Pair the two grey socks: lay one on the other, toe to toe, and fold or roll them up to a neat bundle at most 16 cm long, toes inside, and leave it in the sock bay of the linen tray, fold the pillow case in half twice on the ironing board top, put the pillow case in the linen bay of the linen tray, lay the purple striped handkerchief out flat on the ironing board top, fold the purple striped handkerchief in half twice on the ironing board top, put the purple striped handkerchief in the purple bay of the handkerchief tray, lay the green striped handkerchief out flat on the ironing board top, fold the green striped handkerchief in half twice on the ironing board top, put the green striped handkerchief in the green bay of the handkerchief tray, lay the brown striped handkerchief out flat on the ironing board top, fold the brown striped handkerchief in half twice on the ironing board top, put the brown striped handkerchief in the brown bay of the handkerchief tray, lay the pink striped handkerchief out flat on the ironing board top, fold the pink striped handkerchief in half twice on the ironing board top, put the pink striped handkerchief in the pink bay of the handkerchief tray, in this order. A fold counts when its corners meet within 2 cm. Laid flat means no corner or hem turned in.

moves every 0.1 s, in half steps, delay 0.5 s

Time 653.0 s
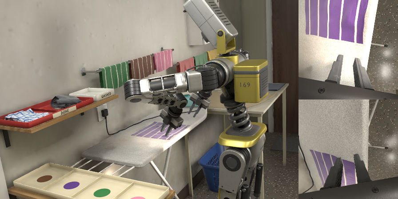C514 R546644728453586519579551465025e627571757 L503644661463586535566551444027e477570593

R474492515492504486500 L474490519490496487500
R477494513494504490500 L478492515492498491500
R484496509497504490505 L486492508496498493500
R492498502 L495496503498498497500
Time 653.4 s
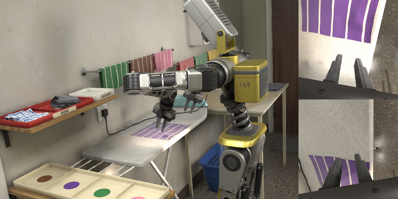C514 R541640732468594514584535458028e618567759 L498640664474594523574535443030e477564594

R497500499500500500497
R500500500
L500500500
hold
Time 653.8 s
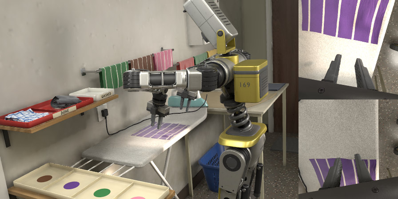C514 R536639735477597510585525454033e611565759 L493638667481597517578525442030e477562595

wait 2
R487502498497502495500 L494504510495498496500
R474504494494502490500 L487506521492496491500
R462510494492504486500e437492495 L482512533490496487500e504502539
R457516493492506482500 L481520539487496485500
R457524493491506480500 L484526541486494483500
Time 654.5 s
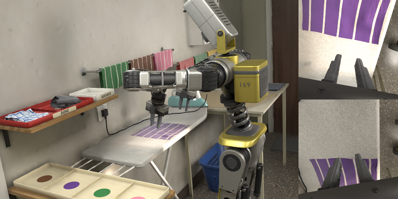C514 R536639735477597510585525454030e611565759 L493638667481597517578525443030e477562595

R458532492489506481500 L488530539488494484500
R463536491492504486500 L493536536490496487500
R467538491495502491500 L496540533493496492500
R475534493 L496534525
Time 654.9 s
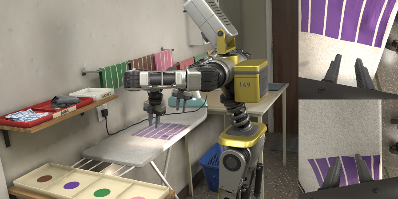C514 R530640734486599506586515451030e598564758 L490640673488599510581515444030e478563603

R484526496 L496524516500500500500
L497512506
R498504501
R500500500
